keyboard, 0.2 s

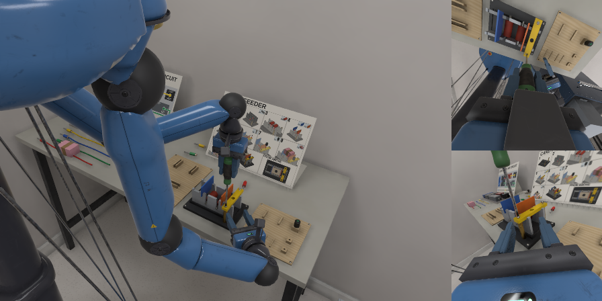R 79 767 733, -30 8 95, 95 0 30, 50. L 42 618 782, 1 100 0, 93 -1 -36, 31. Base. Camera 855, 3 57 82, 100 -5 0

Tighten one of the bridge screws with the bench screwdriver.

L> d1 s1 e19 x4
